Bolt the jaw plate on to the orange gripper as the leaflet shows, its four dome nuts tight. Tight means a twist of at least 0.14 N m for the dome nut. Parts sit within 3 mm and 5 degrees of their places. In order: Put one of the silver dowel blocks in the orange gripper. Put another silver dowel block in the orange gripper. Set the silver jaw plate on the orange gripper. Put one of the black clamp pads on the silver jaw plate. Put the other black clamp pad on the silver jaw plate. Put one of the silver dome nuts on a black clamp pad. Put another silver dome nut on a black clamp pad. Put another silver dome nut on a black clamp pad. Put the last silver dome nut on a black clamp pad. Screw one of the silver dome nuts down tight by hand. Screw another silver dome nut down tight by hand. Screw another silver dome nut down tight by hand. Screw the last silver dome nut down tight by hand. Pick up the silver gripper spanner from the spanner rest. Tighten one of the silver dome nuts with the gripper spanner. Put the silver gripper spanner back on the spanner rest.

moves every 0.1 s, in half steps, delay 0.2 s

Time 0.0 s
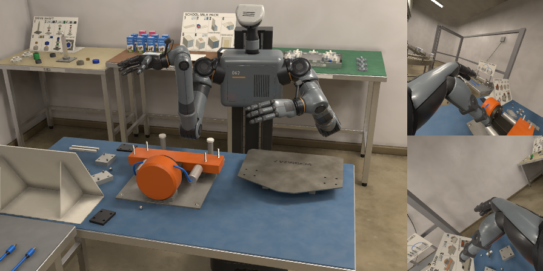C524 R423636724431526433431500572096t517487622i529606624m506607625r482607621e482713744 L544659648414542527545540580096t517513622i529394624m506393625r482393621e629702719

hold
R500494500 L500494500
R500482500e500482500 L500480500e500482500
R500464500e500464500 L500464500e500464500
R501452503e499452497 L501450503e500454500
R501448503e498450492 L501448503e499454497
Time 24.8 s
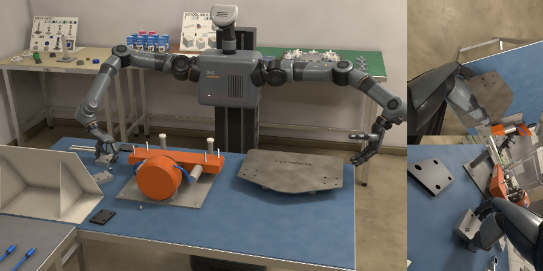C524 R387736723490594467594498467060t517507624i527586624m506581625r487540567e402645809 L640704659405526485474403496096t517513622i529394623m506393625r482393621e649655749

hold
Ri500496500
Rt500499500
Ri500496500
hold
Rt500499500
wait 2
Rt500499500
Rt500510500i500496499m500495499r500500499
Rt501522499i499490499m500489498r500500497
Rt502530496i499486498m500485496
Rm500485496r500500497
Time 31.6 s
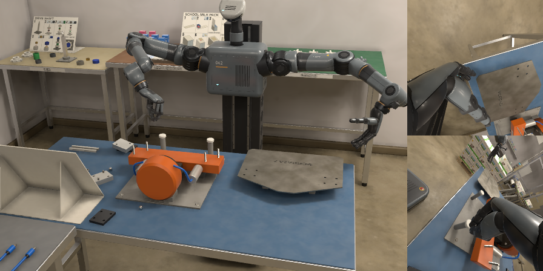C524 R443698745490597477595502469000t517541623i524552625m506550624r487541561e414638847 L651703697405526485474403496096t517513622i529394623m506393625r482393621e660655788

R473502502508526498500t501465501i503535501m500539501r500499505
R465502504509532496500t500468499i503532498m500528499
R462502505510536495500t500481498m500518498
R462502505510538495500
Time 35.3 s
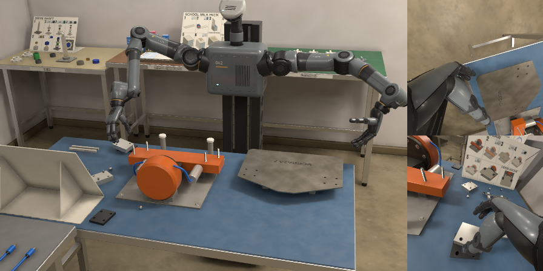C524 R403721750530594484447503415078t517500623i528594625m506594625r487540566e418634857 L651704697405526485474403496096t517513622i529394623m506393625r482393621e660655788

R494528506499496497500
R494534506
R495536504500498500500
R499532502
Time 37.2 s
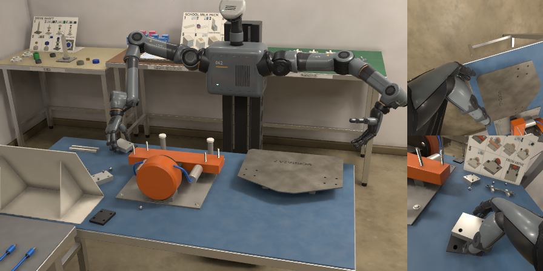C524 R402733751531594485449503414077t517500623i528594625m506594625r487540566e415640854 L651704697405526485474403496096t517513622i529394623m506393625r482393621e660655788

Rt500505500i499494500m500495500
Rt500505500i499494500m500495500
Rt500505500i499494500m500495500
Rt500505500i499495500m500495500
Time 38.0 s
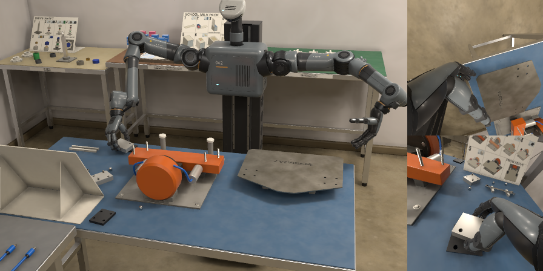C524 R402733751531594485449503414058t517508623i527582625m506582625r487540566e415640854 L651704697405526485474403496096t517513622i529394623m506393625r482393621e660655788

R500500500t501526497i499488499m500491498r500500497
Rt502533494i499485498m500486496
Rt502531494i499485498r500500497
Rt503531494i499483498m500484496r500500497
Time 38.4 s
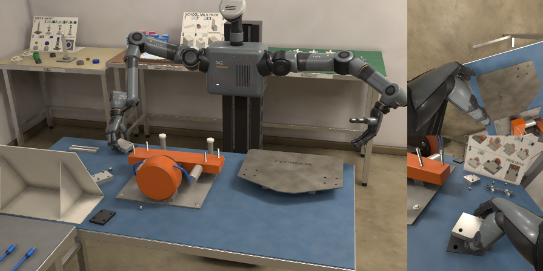C524 R402733751531594485449503414054t517510624i527581625m506581625r487540564e415640854 L651703697405526485474403496096t517513622i529394623m506393625r482393621e660655788

Rr500500497
Rr500500497
hold
Rt503532494r500501497
hold
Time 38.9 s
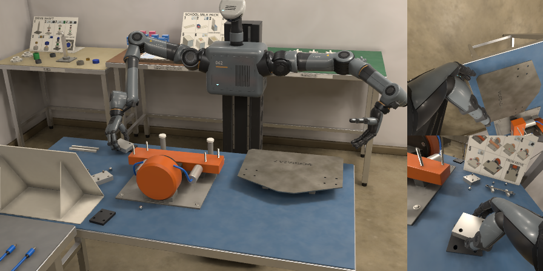C524 R402733751531594485449503414054t516511624i527581625m506581624r487540560e415640854 L651704697405526485474403496096t517513622i529394623m506393625r482393621e660655788

hold
R500496500r500501499
R500490500
R500482500
R500476500
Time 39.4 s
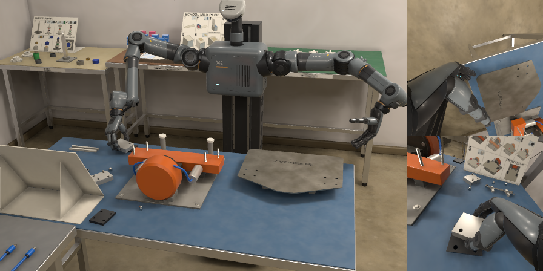C524 R402733751531594485449503414054t516511624i527581625m506581624r487541557e416640854 L651704697405526485474403496096t517513622i529394623m506393625r482393621e660655788

R500474500
R500474500
R500484500
hold
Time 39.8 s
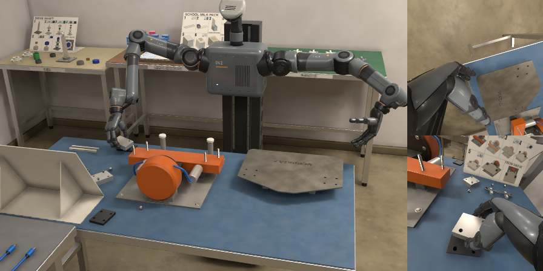C524 R401729751531594485449503414054t516511624i527581625m506581624r487542557e416638855 L651704697405526485474403496096t517513622i529394623m506393625r482393621e660655788

R500498500501500498500
hold
hold
hold
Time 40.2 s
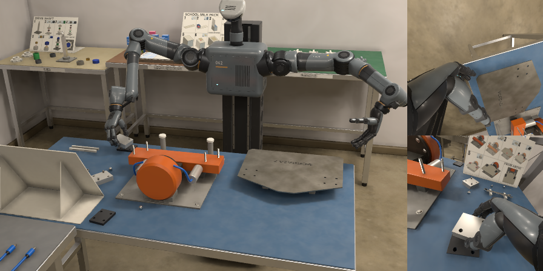C524 R401727751532594485449503414054t516511624i527581625m506581624r487542557e417637855 L651704697405526485474403496096t517513622i529394623m506393625r482393621e660655788

R500486500505502508500
R501474498508504517500
R496468495512508523500t504532494r500501499
R488468493516510528500
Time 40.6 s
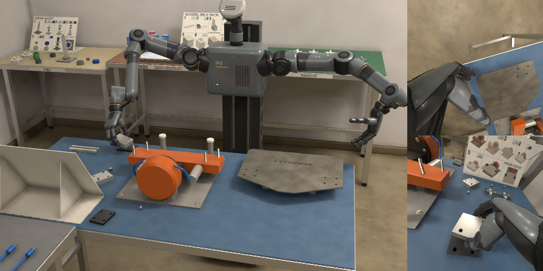C524 R401726751530594486449504414054t516511624i527581625m506581624r487542557e417636855 L651703697405526485474403496096t517513622i529394623m506393625r482393621e660655788

R478474489517510529500
R473482486517510529500
R467490485519510530500
R461492483520510529500
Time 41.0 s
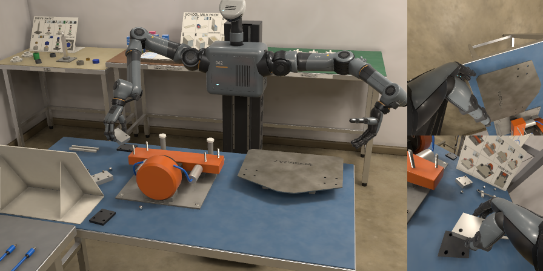C524 R398720750511599496442503418054t517511624i527581625m506581624r486543556e417636855 L651704697405526485474403496096t517513622i529394623m506393625r482393621e660655788

R459494482520510529500
R459496482522510530500
R459498482523508528500e488544451
R457498483523508528500
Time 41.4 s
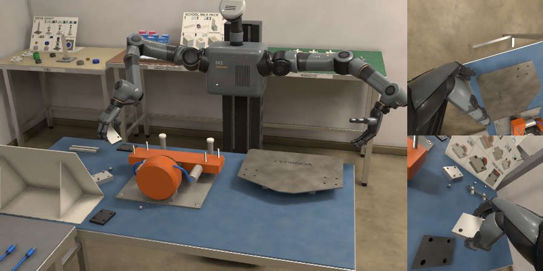C524 R389719747490599511435502424054t517511624i527581625m506581624r486543556e413645849 L651704697405526485474403496096t517513622i529394623m506393625r482393621e660655788

R458496481523508528500
R459498482524510526500
R459500482526510527500
R458500481526508527500
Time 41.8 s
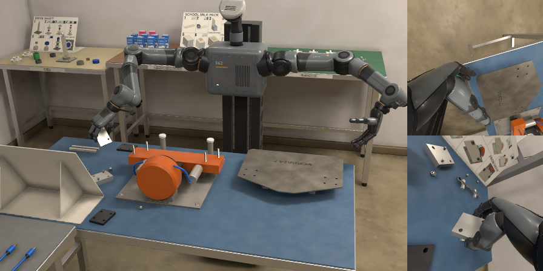C524 R379718744472592528430501429054t517511624i527581625m506581624r486543556e411654838 L651704697405526485474403496096t517513622i529394623m506393625r482393621e660655788

R457500483527508526500
R457498483527508526500
R457500483527508526500
R459502482527508526500
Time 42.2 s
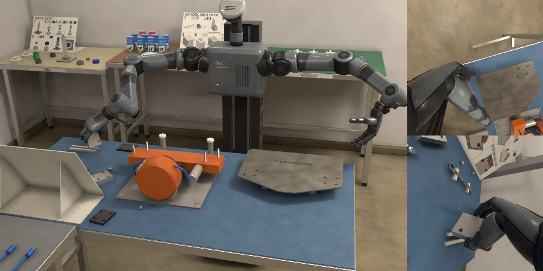C524 R369718742460578547424500435054t517511624i527581625m506581624r486543556e412663825 L651704697405526485474403496096t517513622i529394623m506393625r482393621e660655788

R463508484528508524500
R466514486527508521500
R472526488518506516500
R479534492510502511500
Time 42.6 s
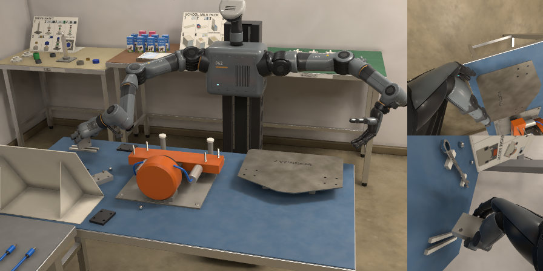C524 R360718739452559565420500441054t517511624i527581625m506581624r486543556e417670810 L651704697405526485474403496096t517513622i529394623m506393625r482393621e660655788

R488532497504500505500
R495524501
R500512500
hold
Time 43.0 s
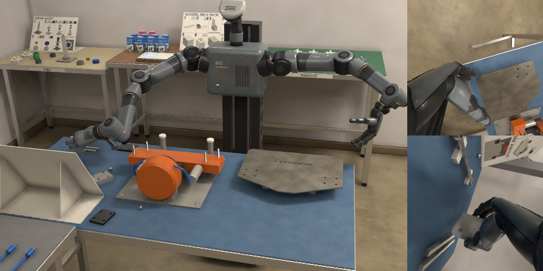C524 R355724737450549572417499444054t517511624i527581625m506581624r486543556e423676801 L651704697405526485474403496096t517513622i529394623m506393625r482393621e660655788

hold
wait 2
R502504501501500498500
R502510501501498498500
R500516500501498498500
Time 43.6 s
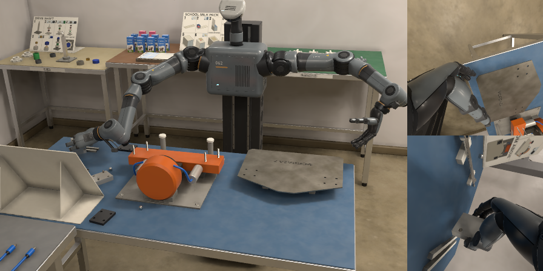C524 R355726737450549572418499443054t517511624i527581625m506581624r486543556e423677801 L651704697405526485474403496096t517513622i529394623m506393625r482393621e660655788

R500516500499498497500
R501512498
R501506498501500498500
hold
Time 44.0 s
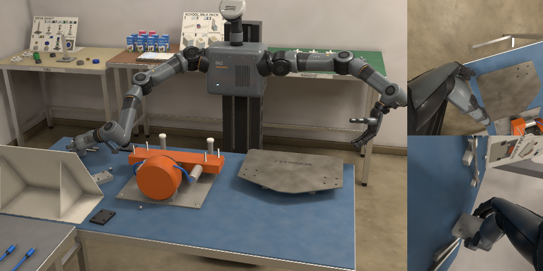C524 R355729737450549571418500442054t517511624i527581625m506581624r486543556e424678800 L651704697405526485474403496096t517513622i529394623m506393625r482393621e660655788

hold
Rt502532493m500485497
R499498502
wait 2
R502500501
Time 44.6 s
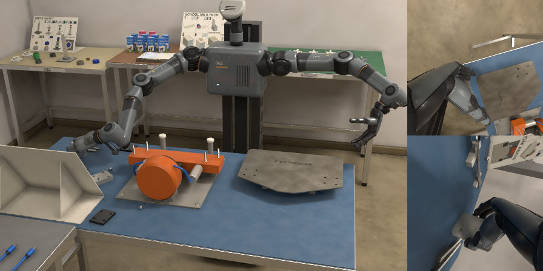C524 R355730737450549572418501442054t517511624i527581625m506581625r486543556e424679800 L651704697405526485474403496096t517513622i529394623m506393625r482393621e660655788

R502502501
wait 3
Rt500516498i499491499m500492499
R500500500t501500500i500499500m500499500
Rt500499500i500501500m500501500
Rt500499500i500502500m500502500
Rt500499500i500502500m500502500
Rt500498500i500503500m500503500
Rt500492500i501508500m500508500r500498504
R501498498t500489500i501512500m500512500r500497506
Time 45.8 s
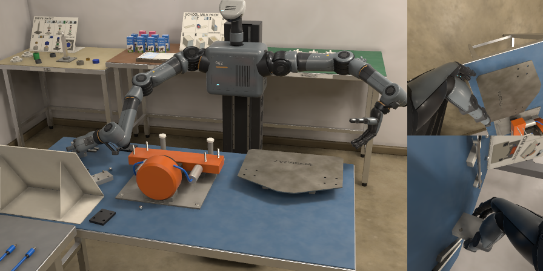C524 R355730737450549572418501442060t517508624i527584625m506584625r486543556e425679800 L651704697405526485474403496096t517513622i529394623m506393625r482393621e660655788

R510488487497500498500t500489500i501511500m500512500r500498508
R517476475491500495500m500507500
R519468472483502490500t500498500i500502500r500500504e495474501
R515464479474502482500
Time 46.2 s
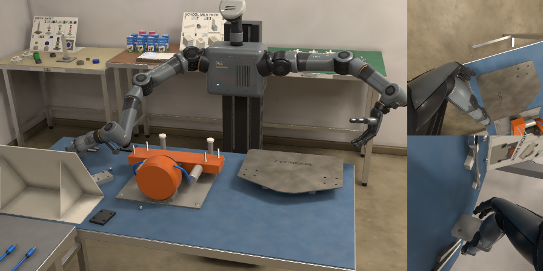C524 R357729735451551571418501442084t517496624i528597625m506597625r487540563e425678799 L651703697405526485474403496096t517513622i529394623m506393625r482393621e660655788

R506466490470502477500r500500502
R498472499467502478500
R493480508469502479500
R490484513470502477500
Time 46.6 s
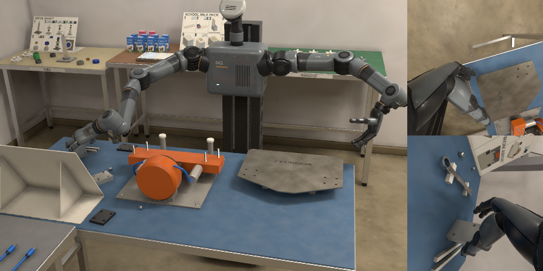C524 R360722731459570559418501443086t517495624i528598625m506598625r487540566e421673803 L651704697405526485474403496096t517513622i529394623m506393625r482393621e660655788

R489486514467502478500
R490488517467502478500
R489490519469502479500
R487492518470502477500
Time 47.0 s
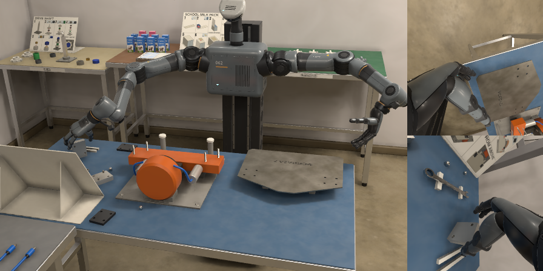C524 R358719733472587540417500444086t517495624i528598625m506598625r487540567e416668814 L651704697405526485474403496096t517513622i529394623m506393625r482393621e660655788

R487496518468502476500
R486496519467502478500
R487496522467500478500
R487498522468500476500
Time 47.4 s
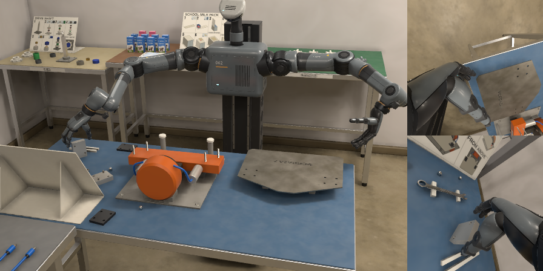C524 R356718736488598518417500445086t517495624i528598625m506598625r487540567e412665826 L651704697405526485474403496096t517513622i529394623m506393625r482393621e660655788

R487500522470500477500e497472547
R486502519469500479500e499470539
R486504519467502478500e500476538
R487506522468502476500e501486533
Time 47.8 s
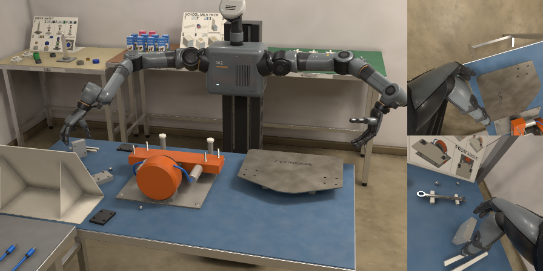C524 R354717739503600495417500444086t517495624i528598625m506598625r487540567e411660837 L651703697405526485474403496096t517513622i529394623m506393625r482393621e660655788

R487506522470500477500
R488510521469500479500
R488512516467502478500
R489514514467502478500
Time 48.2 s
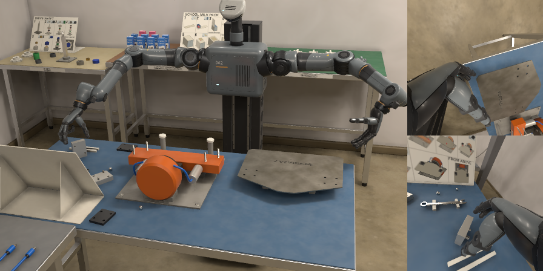C524 R352718743520594471417500444086t517495624i528598625m506598625r487540567e411656844 L651703697405526485474403496096t517513622i529394623m506393625r482393621e660655788

R492518514469500479500
R494520510470500477500
R495520509468500476500
R496520507467500478500
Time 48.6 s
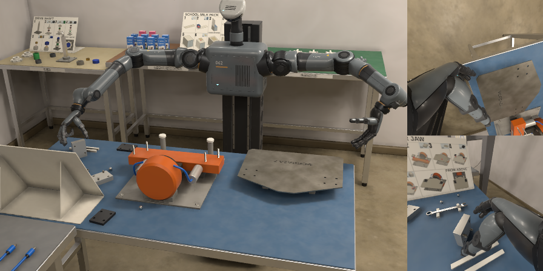C524 R350721745533580450417499444086t517495624i528598625m506598625r487540567e412658847 L651704697405526485474403496096t517513622i529394623m506393625r482393621e660655788

R499520506467500478500
R500520504470500477500
R498518503472500481500
R499516502477500484500
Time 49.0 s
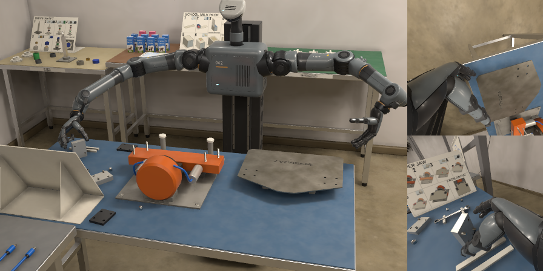C524 R349724746544559433417500445086t517495624i528598625m506598625r487540567e413671848 L651703697405526485474403496096t517513622i529394623m506393625r482393621e660655788

R502510501484500488500
R503506499490500494500e507528492
R500502500495500497500
R500502500
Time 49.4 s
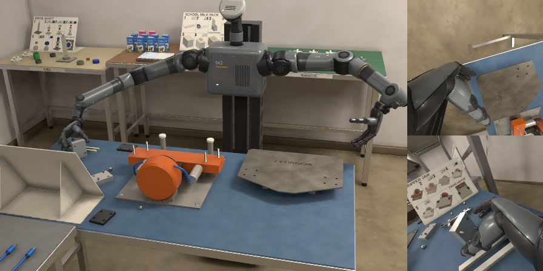C524 R349727746550544425417500445086t517495624i528598625m506598625r487540567e415682846 L651703697405526485474403496096t517513622i529394623m506393625r482393621e660655788

hold
hold
hold
R503500495497502501500t500505500i500496500m500496500
R506500487
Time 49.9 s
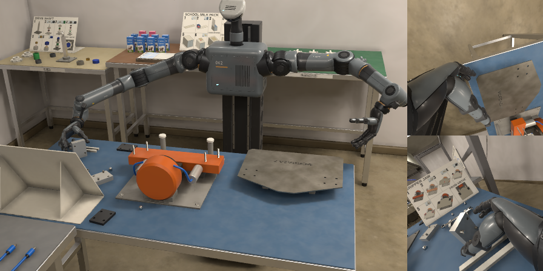C524 R349727746550542425417500445086t517495624i528598625m506598625r487540567e415684845 L651704697405526485474403496096t517513622i529394623m506393625r482393621e660655788

R510504480496504502500i500496500m500496500
R512506477496504502500t500505500r500500499
R512508479t499500500r500500499
R511506481r500500501
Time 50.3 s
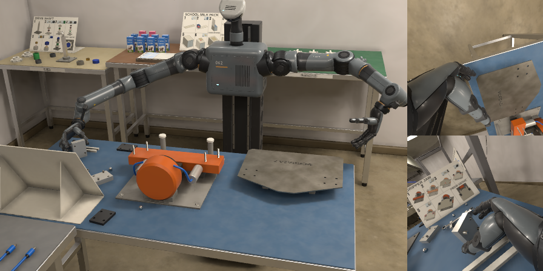C524 R351728743548541422416498446077t517500624i528594625m506594625r487540567e416685845 L651704697405526485474403496096t517513622i529394623m506393625r482393621e660655788

R507506488r500500501
R505506491
hold
hold
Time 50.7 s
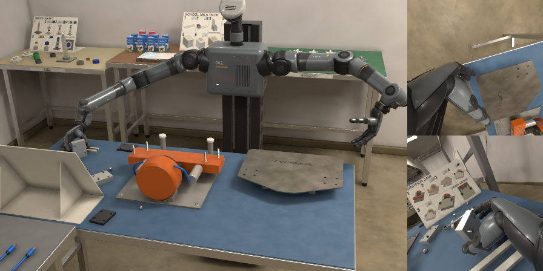C524 R353729740548541422415497447076t517500624i528593625m506593625r487540567e416686844 L651704697405526485474403496096t517513622i529394623m506393625r482393621e660655788

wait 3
R499500502t500504500i500496500m500496500
hold
Rt500504500i500496500m500495500
Rt500504500i500496500m500495500
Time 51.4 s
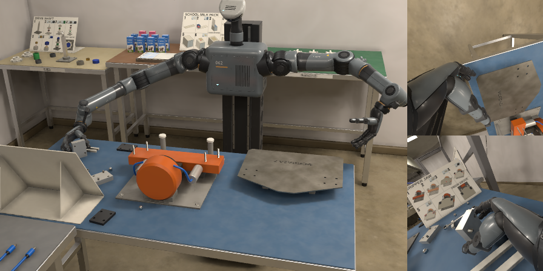C524 R353729739548541422415497447075t517501624i528592625m506593625r487540567e416687844 L651704697405526485474403496096t517513622i529394623m506393625r482393621e660655788

Rt500504500i500496500m500495500
Rt500504500i500496500m500495500
Rt500504500i500496500m500495500
Rt500499500i500496500m500495500
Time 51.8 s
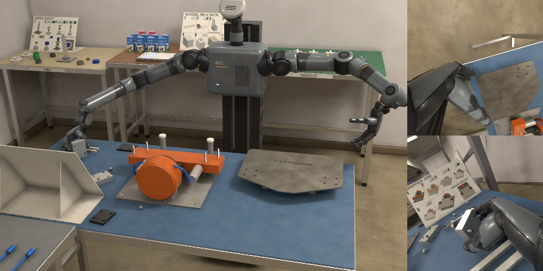C524 R353729740548541422415497447064t517506624i527587625m506586625r487540567e416687844 L651704697405526485474403496096t517513622i529394623m506393625r482393621e660655788

R499500502t500499500i500496500m500494500
Ri500496500m500499500
R500494500i500495500
R502486501i500499500m500501499
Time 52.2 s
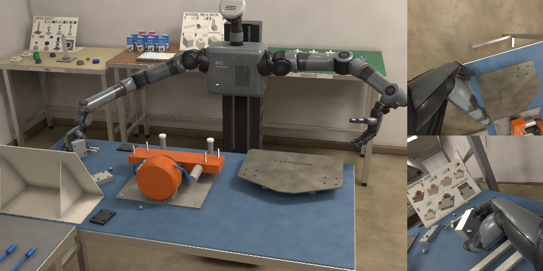C524 R352729740548541422415497447058t517506624i527581625m506580625r487540567e416687844 L651704697405526485474403496096t517513622i529394623m506393625r482393621e660655788

R503468499t501512500i500495499m500493498r500500498
R505454499502496501500t501524498i499490498m500488497r500500497
R505448496508484507500t502533495i499485497m500484496r500500497
R506450494514474511500i499486498r500500497
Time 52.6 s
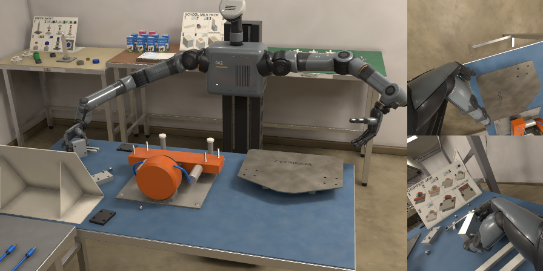C524 R353725740548541422415497447056t516507624i527579625m506580624r487540566e416685846 L651704697405526485474403496096t517513622i529394623m506393625r482393621e660655788

R507454492518468513500t504532495i499485498m500483496r500500497
R507458492517468515500r500500497
R512460488516468517500t505532495r500500497
R517464487514468516500
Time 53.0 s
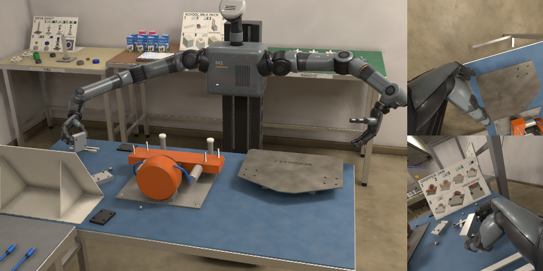C524 R355716739558553437428497431054t515508624i526579624m506579624r487540562e413678842 L651704697405526485474403496096t517513622i529394623m506393625r482393621e660655788

R523468486513466517500m500484496r500501497
R526472483512466519500
R530474481512468519500
R533478480511468521500r500501499
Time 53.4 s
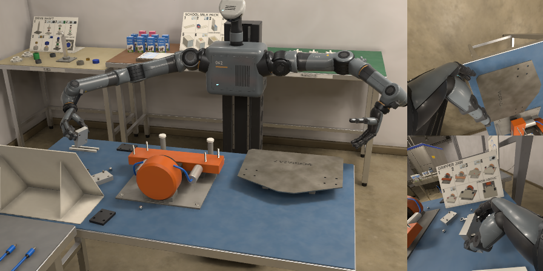C524 R359709737563566458446497416054t516508624i526578625m506579624r487541559e413673831 L651703697405526485474403496096t517513622i529394623m506393625r482393621e660655788

R536480480508468521500
R539480479506468520500
R539482479506468520500
R539482479506466520500
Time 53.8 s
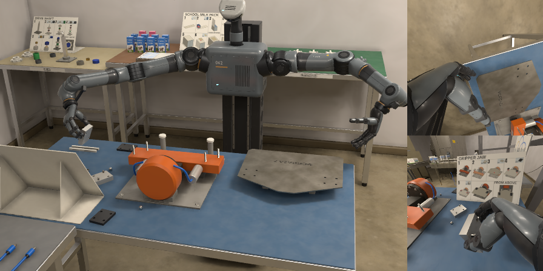C524 R366706733559578478468497405054t516508624i526578625m506579624r487542557e413670823 L651704697405526485474403496096t517513622i529394623m506393625r482393621e660655788

R539482479504466521500
R539480479501468522500
R539482482501468522500e502484489
R539482482499468521500
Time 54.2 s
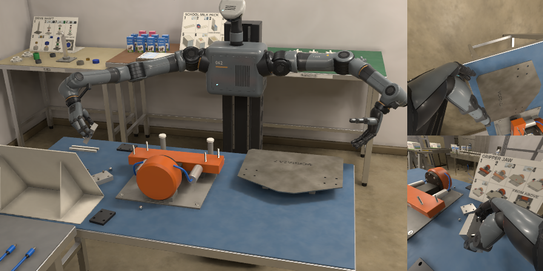C524 R374703728549587495492498400054t516508624i526578625m506579625r487542557e415668817 L651704697405526485474403496096t517513622i529394623m506393625r482393621e660655788

R539482482496468521500
R540484480496468521500
R539484482496468521500
R541484483495468520500
